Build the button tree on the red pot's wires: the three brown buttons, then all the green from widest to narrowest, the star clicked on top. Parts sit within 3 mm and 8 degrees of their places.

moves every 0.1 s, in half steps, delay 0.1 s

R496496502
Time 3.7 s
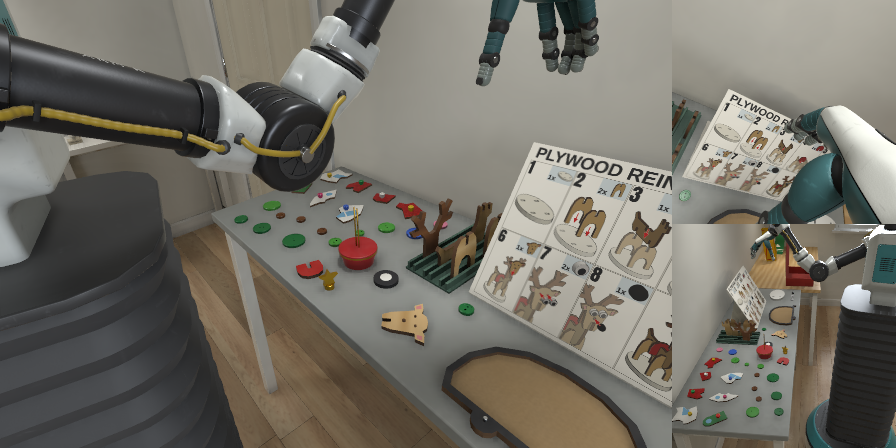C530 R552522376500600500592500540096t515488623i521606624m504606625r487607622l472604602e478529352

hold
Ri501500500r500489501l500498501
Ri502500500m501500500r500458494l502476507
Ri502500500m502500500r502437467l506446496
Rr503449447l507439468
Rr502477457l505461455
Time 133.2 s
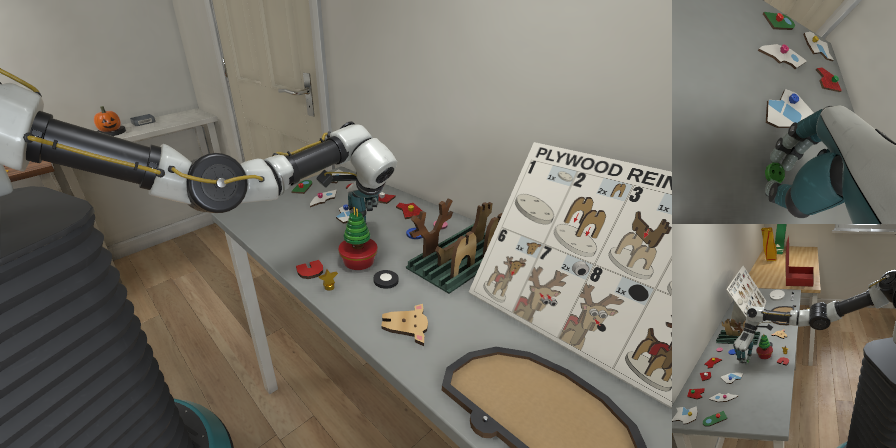C530 R502619459500600501483499598018t515528625i524561625m506561626r490541563l478539557e439561399

R496490499
hold
hold
hold
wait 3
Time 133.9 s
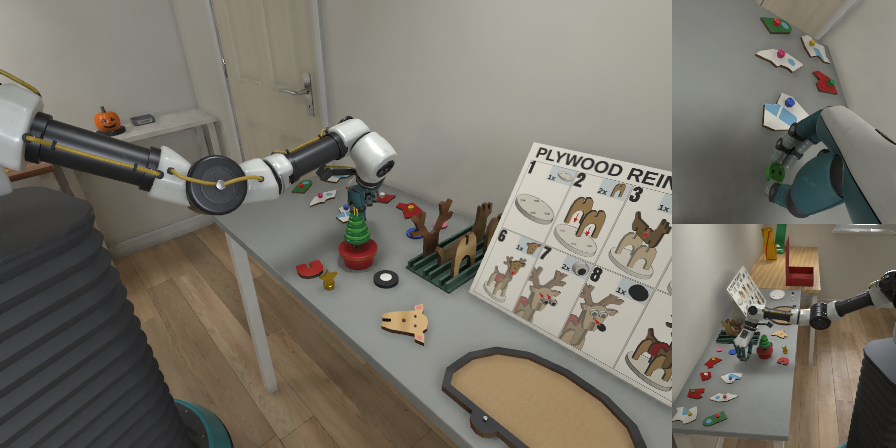C530 R502616459500600501483499598018t515528625i524561625m506561626r490541563l478539557e440561398

hold
R497486495497504500500
R499476489493510502500
R502460480487520502500
R503450473483526504500
R500440470483532504500
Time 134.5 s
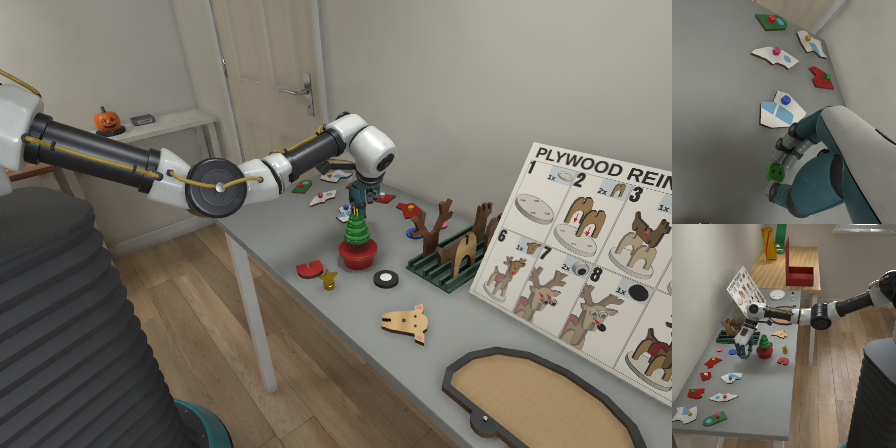C530 R503613457499600497489503599018t515528625i524561625m506561626r490541563l478539557e439562396

R498438469483534504500
R495438469483538501500
R493440469484538499500
R491444471489538498500
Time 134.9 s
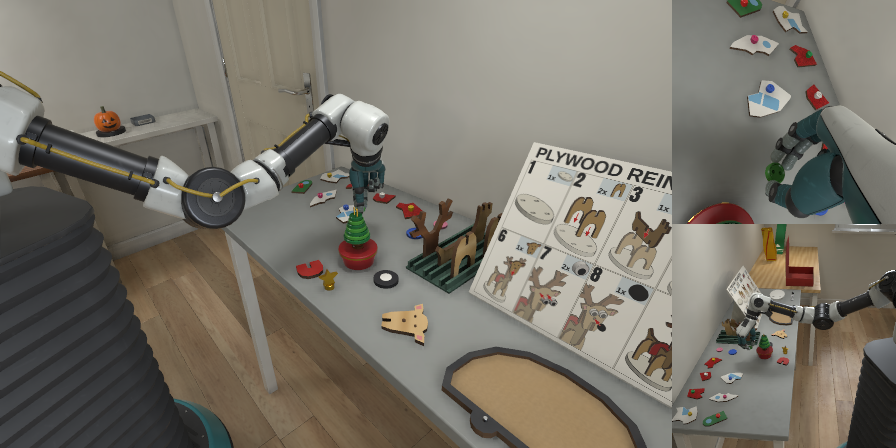C530 R503602451495599487511514598018t515528625i524561625m506561626r490541563l478539557e440564391

R493450469490538496500
R494456468491540495500
R492462466493540496500
R494466468496540496500
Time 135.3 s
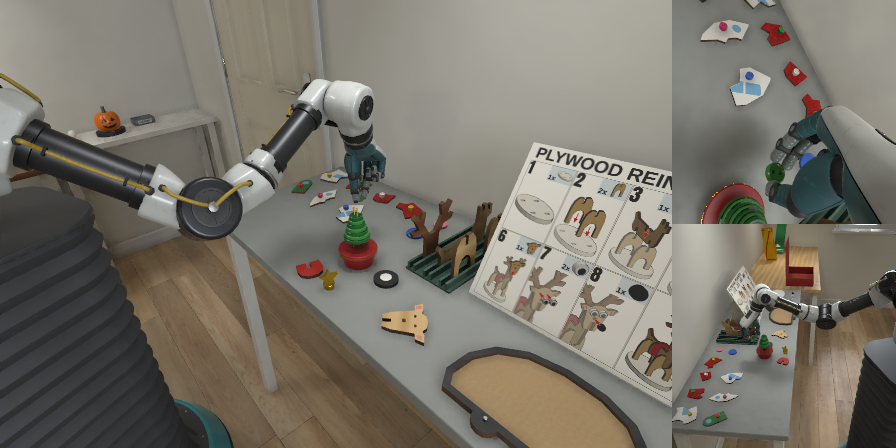C530 R502592445493598481537520591018t515528625i524561625m506561626r490541563l478539557e439567385

R494470468497540495500
R494474468500540492500
R494474468501540490500
R494478471502538491500
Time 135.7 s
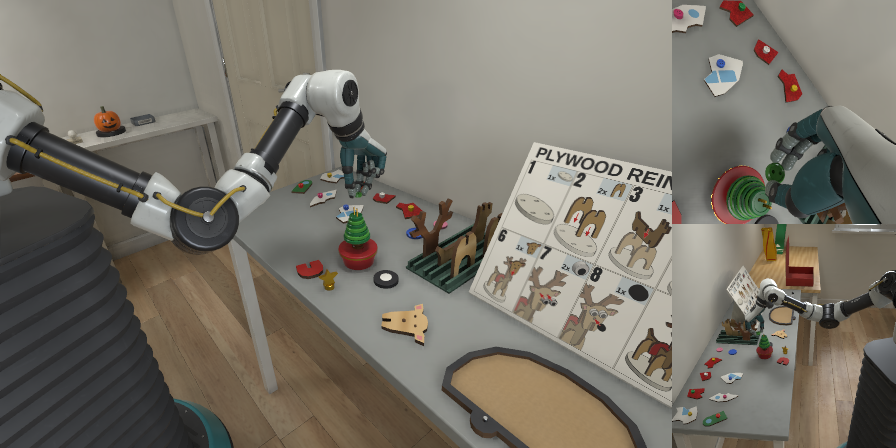C530 R502587438492598482561520577018t515528625i524561625m506561626r490541563l478539557e439568379

R494478473502536491500
R493484478502530491500
R493488483504522493500
R495492488504518493500
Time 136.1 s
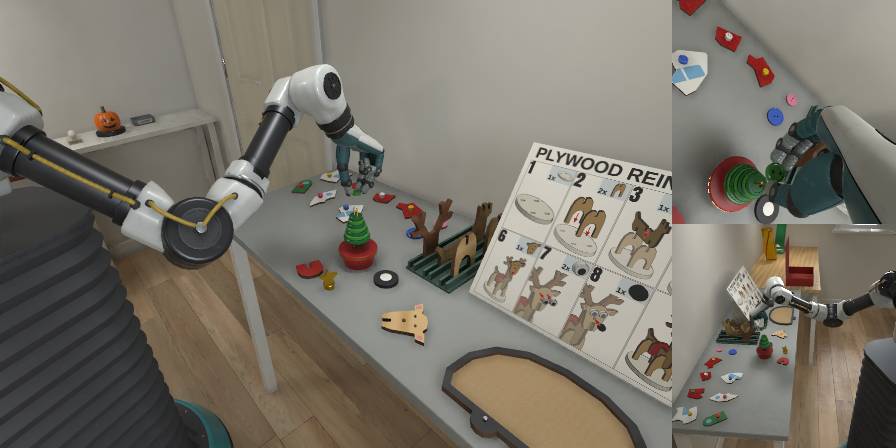C530 R501584433494599485579514560018t515528625i524561625m506561626r490541563l478539557e438570372

R497494492504514496500
R494496495504512496500
R494498495504512496500
R494498495504512496500
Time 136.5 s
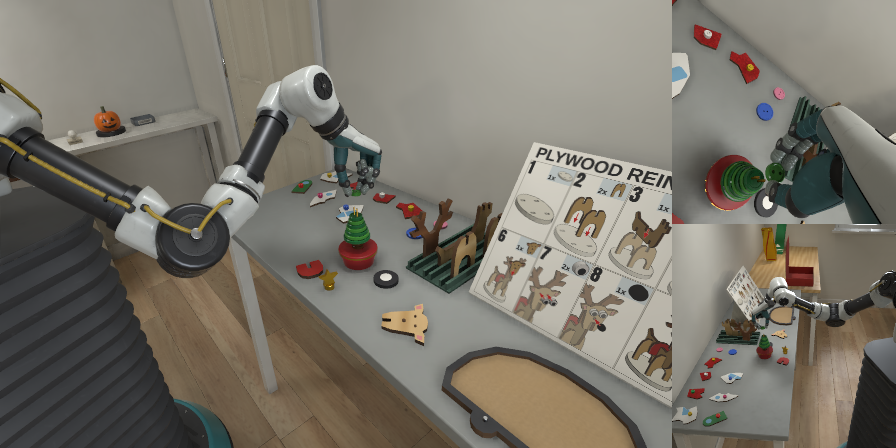C530 R501583431496599489585509552018t515528625i524561625m506561626r490541563l478539557e437570369

R497500495504512496500
R496502496504512496500
R494504495505514494500
R494510495507518493500
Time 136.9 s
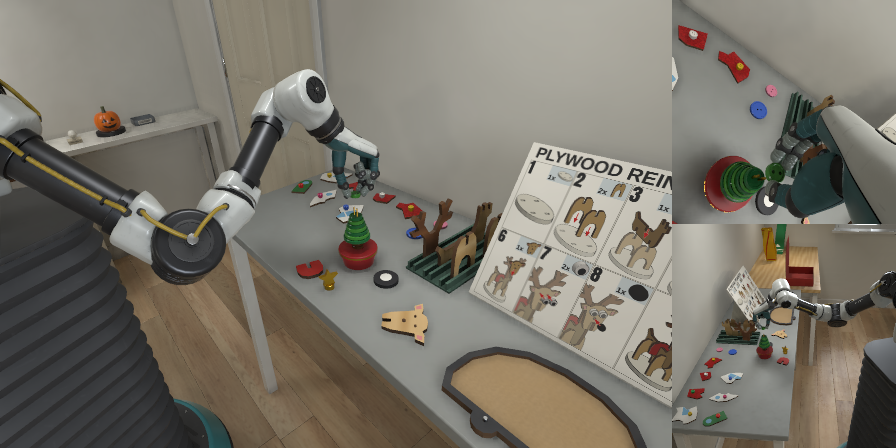C530 R500584431498600492589505545018t515528625i524561625m506561626r490541563l478539557e436572367

R494516495509520490500
R494520497509518492500
R494516497508514494500
R497508497
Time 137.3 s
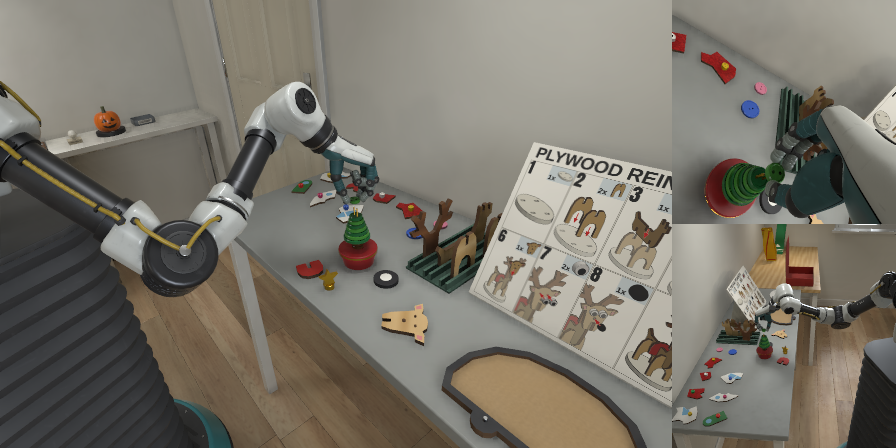C530 R500587430503600497594498534018t515528625i524561625m506561626r490541563l478539557e433575364

hold
hold
R497498500
hold
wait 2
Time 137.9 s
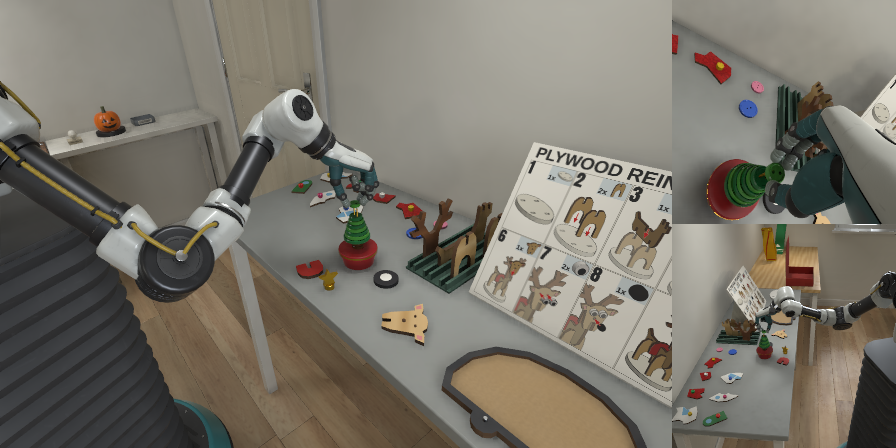C530 R500589430504600499595497531018t515528625i524561625m506561626r490541563l478539557e432576363

R499498501
hold
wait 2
R497496500500502497500
R497498500
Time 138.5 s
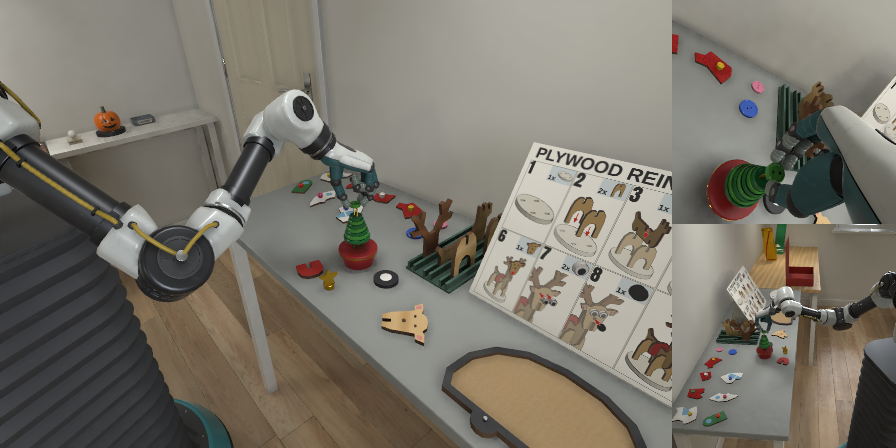C530 R500589430504600499595497531018t515528625i524561625m506561626r490541563l478539557e432576363

R497500500
R497504500
R497506500
R497506500
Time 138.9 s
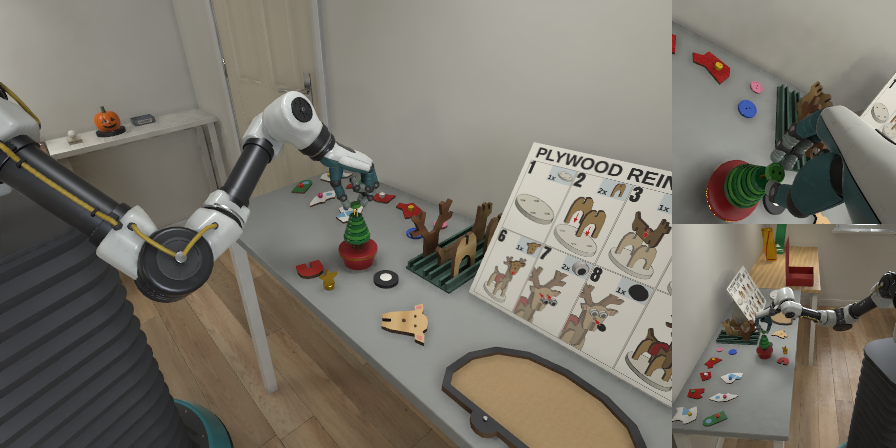C530 R500589430505600499595495530018t515528625i524561625m506561626r490541563l478539557e431576364

hold
hold
hold
R497508500
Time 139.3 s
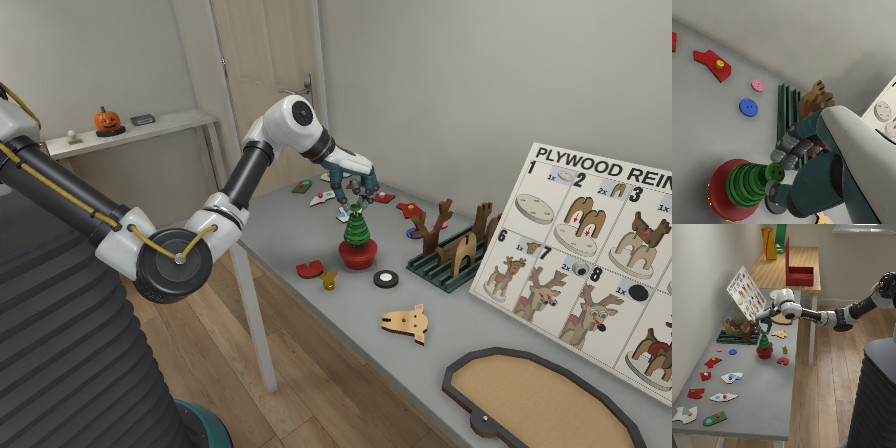C530 R500591430505600499595496530018t515528625i524561625m506561626r490541563l478539557e431577364

R497518500t501503499
R497518500t500501500i500499500
Rt500499500i500501500m500501500
Rt500497500i500503500m500504500
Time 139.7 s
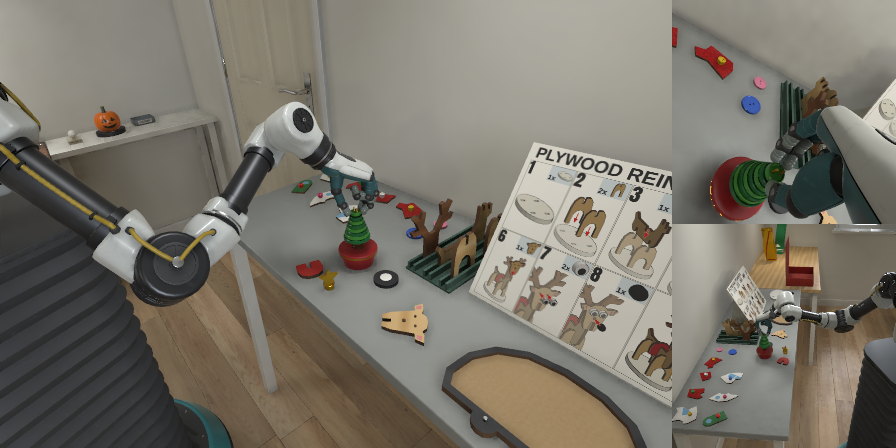C530 R500594430505600499595496530018t515528625i524561625m506561626r490541563l478539557e429578364

Rt500495500i500506500m500506500
Rt500494500i500508500m500509500r500500501l500500501
Rt500497500m500506500r500500502l500500502
hold
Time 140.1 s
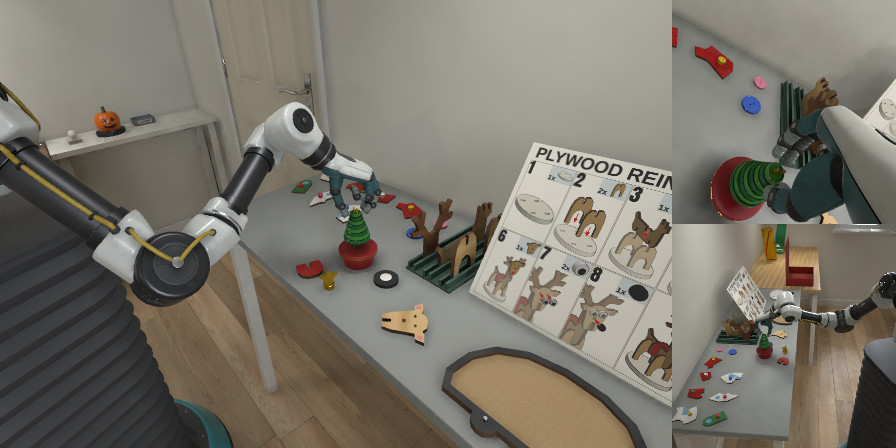C530 R500594430505600499595496530031t515523625i524568625m506569626r490540564l478539558e429578364

Rt500501500
Rr500500501
hold
Rl501500500
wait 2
R497480500
R497464500
R499460501495492503500
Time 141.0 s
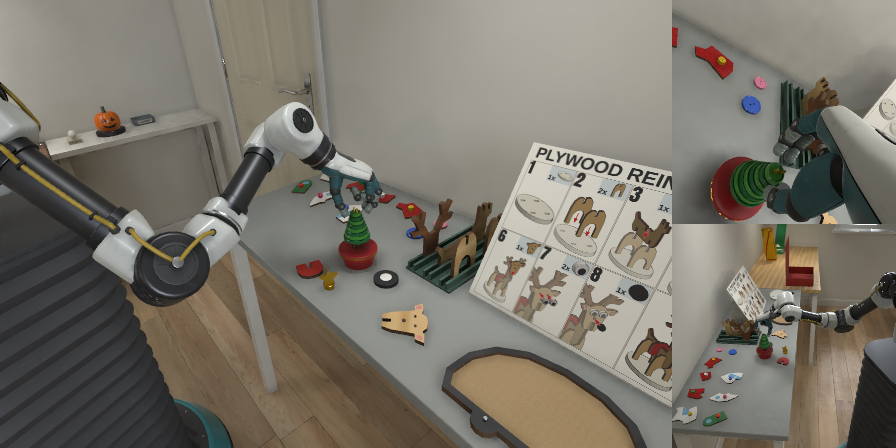C530 R500593430505600499595496530032t515523625i524570625m506570626r490540566l479539559e430578364

R499468501489482506500
R500476500488476508500
R499480499491476508500
R497484497491478508500
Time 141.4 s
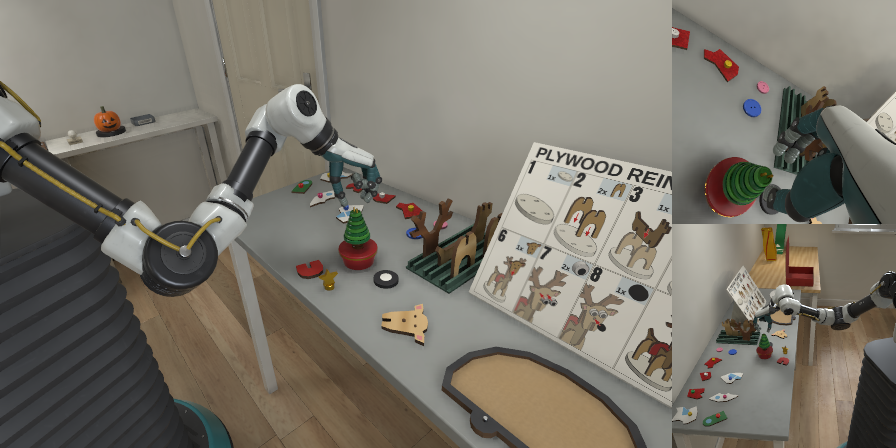C530 R500587430502600494592500539032t515523625i524570625m506570626r490540566l479539559e433574365

R494486497492480506500
R494488497492480506500
R496488496493482505500
R496488496493482505500
